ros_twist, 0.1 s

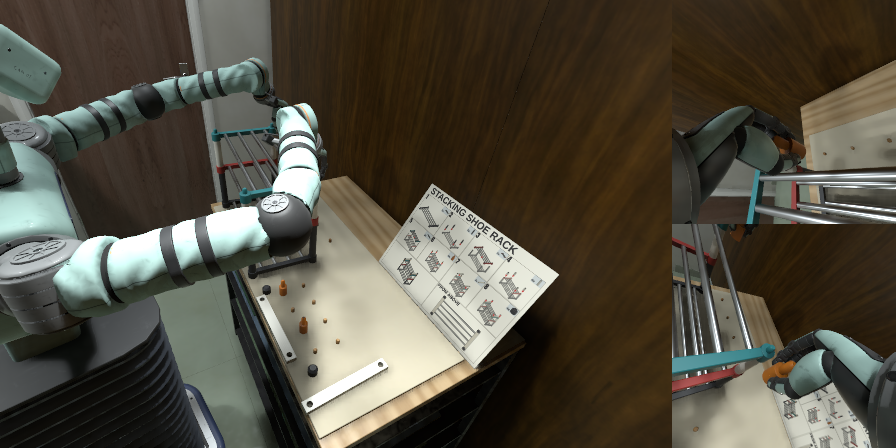R 600 -70 332, 0 0 -100, 93 38 1, 13, tips 13 25 104, 21 51 106, 5 51 105. L 690 238 340, 1 0 -100, -95 -30 -1, 13, tips 13 -25 104, 21 -52 106, 5 -50 105. Base. Camera 130 -703 783, 53 60 -60, 78 -62 7

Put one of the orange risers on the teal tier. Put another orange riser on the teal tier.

right_twist: {linear: {x: 0.065, y: 0.075, z: 0.035}, angular: {x: 0.00, y: 0.00, z: -0.08}}
right_gripper: {position: 0.000}
right_thumb: {thumb_x: 0.000, thumb_y: 0.000, thumb_z: 0.000}
right_index: {index_x: 0.000, index_y: 0.000, index_z: 0.000}
right_middle: {middle_x: 0.000, middle_y: 0.000, middle_z: 0.000}
left_twist: {linear: {x: 0.046, y: 0.220, z: 0.029}, angular: {x: 0.00, y: 0.00, z: 0.00}}
left_gripper: {position: 0.000}
left_thumb: {thumb_x: 0.000, thumb_y: 0.000, thumb_z: 0.000}
left_index: {index_x: 0.000, index_y: 0.000, index_z: 0.000}
left_middle: {middle_x: 0.000, middle_y: 0.000, middle_z: 0.000}
cmd_vel: {linear: {x: 0.000, y: 0.000}, angular: {z: 0.00}}
